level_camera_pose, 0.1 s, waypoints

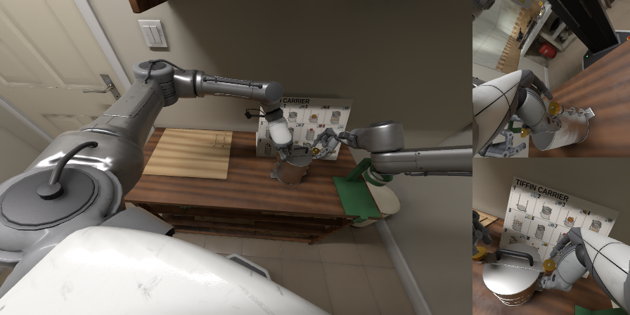R 332 489 432, -33 94 4, 12 1 99, 31, tips 13 18 134, 16 83 135, 7 47 79, -10 44 70. L 180 488 414, 32 94 8, -21 -1 98, 31, tips 13 -18 134, 17 -83 135, 6 -47 79, -11 -44 71. Base. Head 25 51. Camera 662, 0 78 63, 100 0 0
R583622358467594504512501599031t500500500i500500500m500500500r500500500 L545622354532594508479499598031t500500500i500500500m500500500r500500500 B500500500 E500500

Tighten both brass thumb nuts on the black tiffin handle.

R583622358466594496489501599032m500501499 L545622353529594519446499584031t501500500m500500501 B501500500 E499499
